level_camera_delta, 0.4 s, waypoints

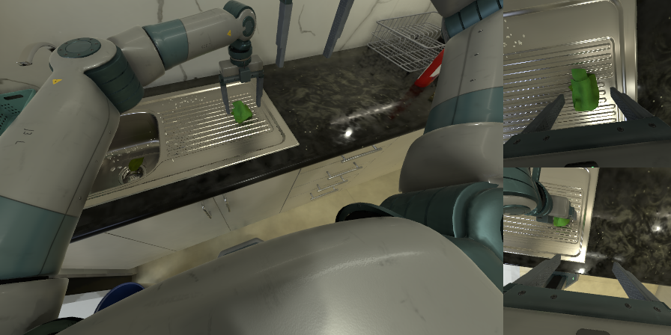R 136 215 469, 0 100 0, 94 0 34, 128. L -32 427 540, 0 100 0, 94 0 34, 112. Camera 461, 0 85 52, 100 0 0

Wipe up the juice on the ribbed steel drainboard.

R500500500500500500500 L500413500500500500516
